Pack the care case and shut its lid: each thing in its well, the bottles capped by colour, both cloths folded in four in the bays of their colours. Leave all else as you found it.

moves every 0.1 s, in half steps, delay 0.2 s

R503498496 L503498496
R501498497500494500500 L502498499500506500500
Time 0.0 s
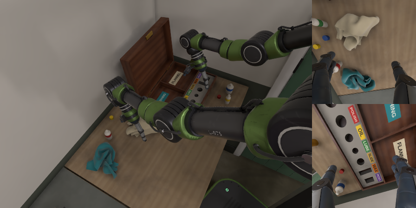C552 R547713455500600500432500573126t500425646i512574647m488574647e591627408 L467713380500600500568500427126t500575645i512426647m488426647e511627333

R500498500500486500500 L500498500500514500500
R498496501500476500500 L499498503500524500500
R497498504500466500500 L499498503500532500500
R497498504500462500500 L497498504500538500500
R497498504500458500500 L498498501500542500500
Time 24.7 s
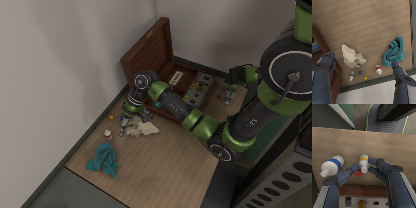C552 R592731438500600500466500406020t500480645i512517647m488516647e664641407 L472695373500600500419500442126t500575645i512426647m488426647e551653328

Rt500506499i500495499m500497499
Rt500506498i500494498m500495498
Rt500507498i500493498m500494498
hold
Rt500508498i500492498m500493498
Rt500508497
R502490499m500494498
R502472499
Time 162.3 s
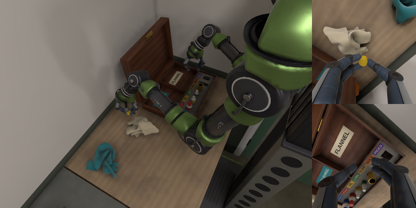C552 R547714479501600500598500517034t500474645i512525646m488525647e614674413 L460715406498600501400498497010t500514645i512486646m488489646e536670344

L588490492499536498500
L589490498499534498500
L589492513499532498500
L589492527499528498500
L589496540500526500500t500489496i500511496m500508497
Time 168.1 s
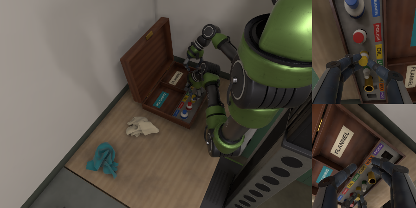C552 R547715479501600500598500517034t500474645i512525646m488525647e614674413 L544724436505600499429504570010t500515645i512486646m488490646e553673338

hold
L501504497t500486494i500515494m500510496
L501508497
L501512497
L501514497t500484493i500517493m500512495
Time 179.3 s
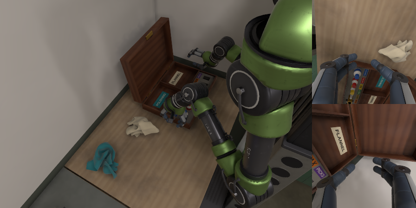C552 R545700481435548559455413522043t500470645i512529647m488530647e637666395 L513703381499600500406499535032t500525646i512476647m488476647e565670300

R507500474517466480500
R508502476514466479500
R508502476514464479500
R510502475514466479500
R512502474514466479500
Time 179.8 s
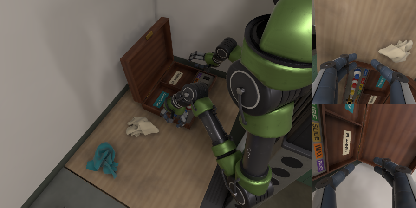C552 R546700475428552547440420497045t500469645i512530647m488531647e640664393 L513703381499600500406499535032t500525646i512476647m488476647e565670300

R513504473516466479500
R516504474516466479500
R517506476513466478500
R520504477513466478500
R520506477513466478500
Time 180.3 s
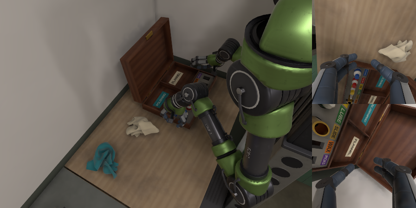C552 R549701469427559534432432472045t500469645i512530647m488531647e644662391 L513703381499600500406499535032t500525646i512476647m488476647e565670300

R520506477513468478500
R522508478513468476500
R524506481513468476500
R527506482513468476500
R529506481513468476500
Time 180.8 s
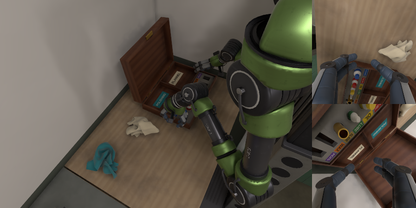C552 R553703464431569522432448449045t500469645i512530647m488531647e647660390 L513703381499600500406499535032t500525646i512476647m488476647e565670300

R529506481513468476500
R530506483512468474500
R530506485512468474500
R534504487512470474500
R535504489512470474500
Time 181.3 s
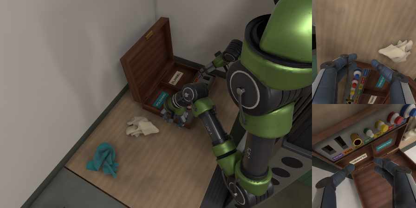C552 R559705460440578514438464430045t500469645i512530647m488531647e650658389 L513703381499600500406499535032t500525646i512476647m488476647e565670300

R535502489511470472500
R536502491511470472500
R538502492511470472500
R539500494511470472500
R539500494511470472500
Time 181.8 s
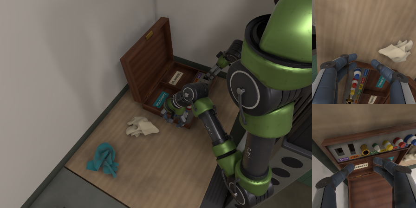C552 R567706458454589508450482415045t500469645i512530647m488531647e653656388 L513703381499600500406499535032t500525646i512476647m488476647e565670300

R540498496510470470500
R541496497510470470500
R538496499511474472500
R533496499508476476500
R525496501506482481500
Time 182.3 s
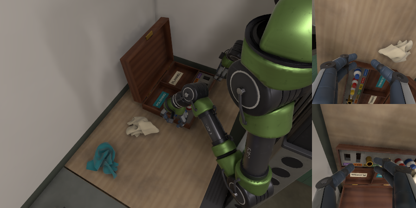C552 R576706456473596507469498405045t500469645i512530647m488531647e657654388 L513703381499600500406499535032t500525646i512476647m488476647e565670300

R519496502504488487500
hold
hold
R502500499
hold
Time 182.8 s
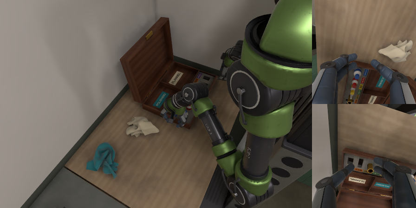C552 R581705457485598509482506402045t500469645i512530647m488531647e659652388 L513703381499600500406499535032t500525646i512476647m488476647e565670300

R500500500500498500500
R500500500
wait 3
L497500504503498501500
L488500508505496502500
L477498516510492506500
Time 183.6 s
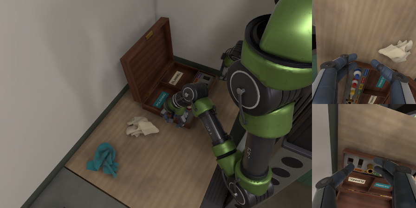C552 R582705457485598509483506402045t500469645i512530647m488531647e659652387 L513703381499600500406499535032t500525646i512476647m488476647e565670300

L464494527516488510500
L449488537523484515500
L436484546530482519500
L420476551536480522500
L408470557540478527500
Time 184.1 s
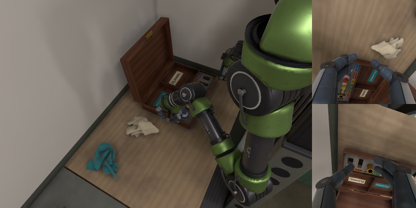C552 R582705457485598509483506402045t500469645i512530647m488531647e659652387 L506701387492599511404490527032t500525646i512476647m488476647e565670301

L396458561546478530500
L388446563552480532500
L382434559556482537500
L379422558560486539500
L382410554561492541500
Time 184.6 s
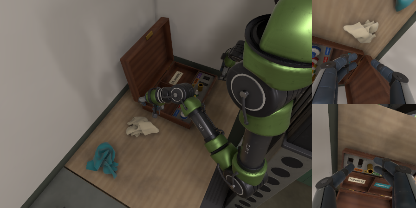C552 R582705457485598509483506402045t500469645i512530647m488531647e659652387 L484693400470587539406465504032t500525646i512476647m488476647e565672308

L389400551563498540500
L399394544561506541500
L412394539558514540500
L428396534555524538500
L445406529550532533500
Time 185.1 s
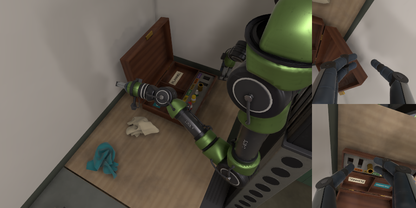C552 R582705457485598509483506402045t500469645i512530647m488531647e659652387 L459672412448549570420444480032t500525646i512476647m488476647e561673316

L462418521543540528500
L479432515536546522500
L492450506528552515500
L505470497518556509500
L514492488511558499500
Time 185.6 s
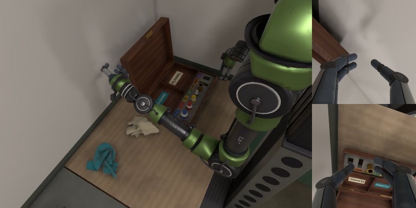C552 R581705457485598509483506402045t500469645i512530647m488531647e659652387 L449654419460514591427435478032t500525646i512476647m488476647e554674324

L521508479503560492500
L523524466496560482500
L526536454489558474500
L527544442484554468500
L526546431479550463500
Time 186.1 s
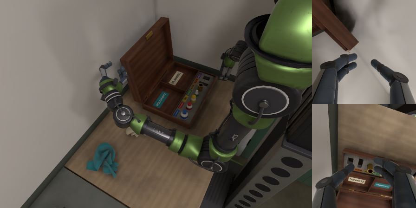C552 R581705457485598509483506402045t500469645i512530647m488531647e659652387 L453653415507507600422438509032t500525646i512476647m488476647e544674328

L525544425476546461500
L522540420474542457500
L522538418473536455500
L520532419473532455500
L519526421472526458500
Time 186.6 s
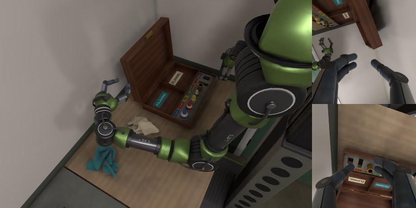C552 R581705457485598509483506402045t500469645i512530647m488531647e659652387 L459663399543514589417467545032t500525646i512476647m488476647e535672328

L517520427474522462500
L513516433478518464500
L512510443480516470500
L510506453485512474500
L509504464487508479500
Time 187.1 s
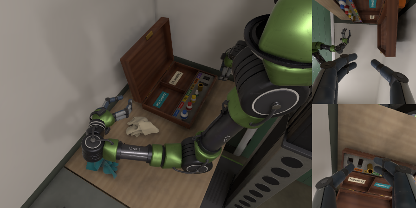C552 R581705457485598509483506402045t500469645i512530647m488531647e659652387 L463668384561513578421499562032t500525646i512476647m488476647e528671326

L507504474491506487500
L504500487495504494500
hold
hold
hold
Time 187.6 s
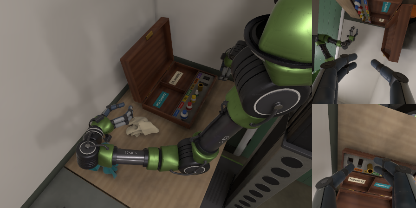C552 R581705457485598509483506402045t500469645i512530647m488531647e659652387 L464669376568510573426516566032t500525646i512476647m488476647e525670325

hold
hold
L504498500
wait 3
L496500518t500504500i500496500m500496500
L487500540t500512500i500488500m500488500
L478502564t500520500i500480500m500480500
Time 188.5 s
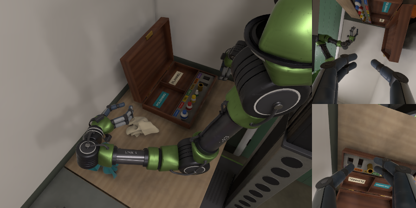C552 R581705457485598509483506402045t500469645i512530647m488531647e659652387 L464669376568511573427516566032t500525646i512476647m488476647e525670325

L473502580t500518500i500482500m500482500
L471502590
L468502592
L468502592
L470504591
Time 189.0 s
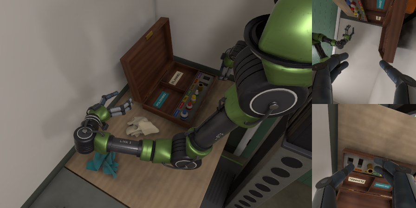C552 R581705457485598509483506402045t500469645i512530647m488531647e659652387 L459670392568510572427516566074t500546646i512455647m488455647e520668328

L470502591
L471502590
L478502591
L487502589
L497500584
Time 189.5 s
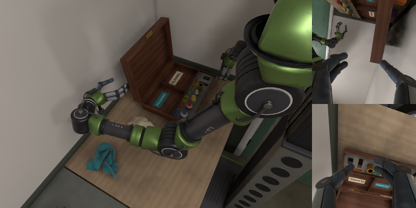C552 R581705457485598509483506402045t500469645i512530647m488531647e659652387 L452671412568510572427516566076t500547646i512454647m488454647e510663336

L505498573500498500500
L509500558
L508498543
L505498524
hold
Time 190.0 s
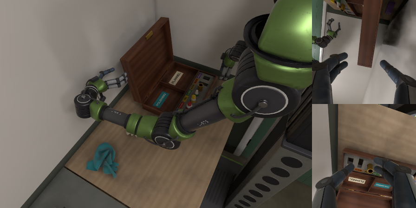C552 R581705457485598509483506402045t500469645i512530647m488531647e659652387 L451671427568510573427517566076t500547646i512454647m488454647e506659343

hold
hold
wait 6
L506500504
L510500506
L512500510502500499500
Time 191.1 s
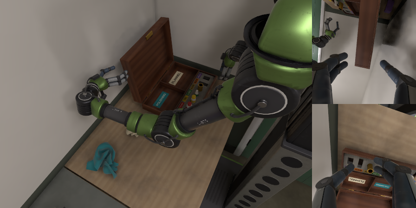C552 R581705457485598509483506402045t500469645i512530647m488531647e659652387 L451671431568510573426516566076t500547646i512454647m488454647e506659345

L512498510
L512498510
L513498509502500499500
L513500509
L513500512
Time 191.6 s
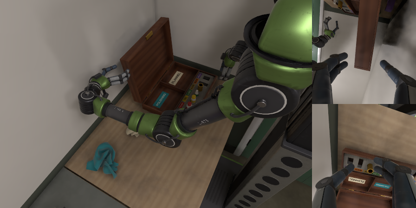C552 R581705457485598509483506402045t500469645i512530647m488531647e659652387 L453671433568509573426516566076t500547646i512454647m488454647e507659345

L512500510502500499500
L512500510
L512502510
L512500510502500499500
L512500510
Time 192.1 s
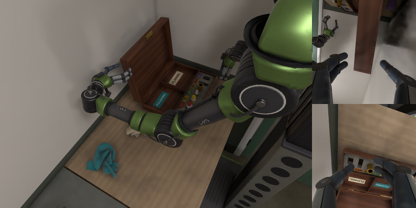C552 R581705457485598509483506402045t500469645i512530647m488531647e659652387 L456671435568508573427516566076t500547646i512454647m488454647e509660346

L511500508
L511500508502498499500
L511500508
L512500510
L512498510502500499500
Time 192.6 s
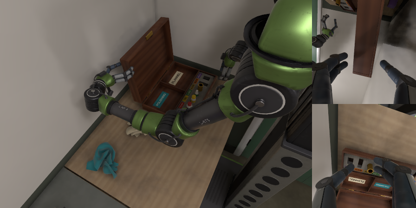C552 R581705457485598509483506402045t500469645i512530647m488531647e659652387 L458672437567507574426516566076t500547646i512454647m488454647e510661346

L512500510
L511500508
L510500506
hold
hold
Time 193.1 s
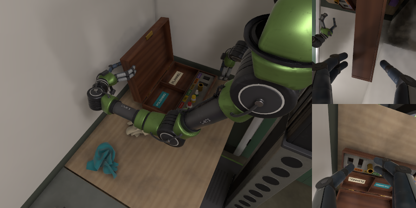C552 R581705457485598509483506402045t500469645i512530647m488531647e659652387 L460672440567506574426516566076t500547646i512454647m488454647e511661347

hold
Lt500497500i500503500m500503500
Lt500496500i500505500m500504500
Lt500496500
Lt500496500i500505500m500504500
Lt500495500i500505500m500505500
Li500505500
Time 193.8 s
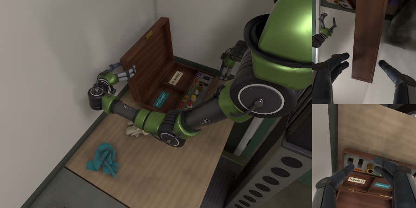C552 R581705457485598509483506402045t500469645i512530647m488531647e659652387 L460672440567506574426516566068t500543646i512458647m488457647e512661347

Lt500495500i500505500m500505500
Lt500495500i500505500m500505500
Lt500495500i500505500m500505500
Lt500495500i500505500m500506500
Lt500494500i500505500m500506500
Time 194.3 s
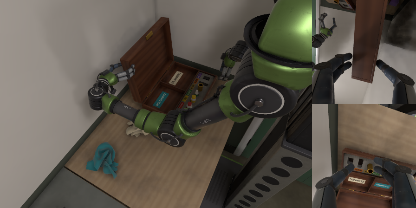C552 R581705457485598509483506402045t500469645i512530647m488531647e659652387 L460672440567506574426516566054t500536646i512466647m488464647e512661347

Lt500500499i500505500m500506500
Li500501500m500502500
Lt500494499i500503499m500503499
Lt500489498i500506498m500506498
Lt500486497i500509498m500508498
